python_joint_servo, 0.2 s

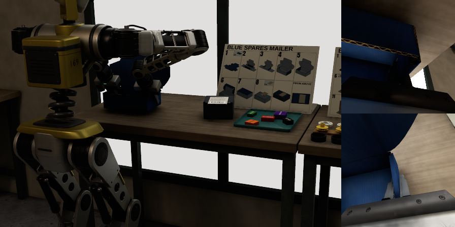R joints 86 32 -116 116 34 -70 102, 466 -103 43, 61 0 -79, 1 -100 0, 9. L joints 84 34 -109 112 45 -70 -87, 470 107 42, 50 1 -87, -1 100 0, 9. Torso joints 379. Base. Camera -1324 -1031 541, 87 41 -27, 42 -91 -3
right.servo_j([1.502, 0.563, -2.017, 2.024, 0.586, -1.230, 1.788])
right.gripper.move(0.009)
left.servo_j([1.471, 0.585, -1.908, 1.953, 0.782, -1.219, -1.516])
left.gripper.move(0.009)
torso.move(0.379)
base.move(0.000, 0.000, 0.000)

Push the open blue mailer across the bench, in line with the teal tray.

right.servo_j([1.501, 0.565, -2.016, 2.029, 0.578, -1.231, 1.795])
right.gripper.move(0.000)
left.servo_j([1.471, 0.580, -1.907, 1.950, 0.787, -1.226, -1.513])
left.gripper.move(0.000)
base.move(0.005, 0.000, 0.000)
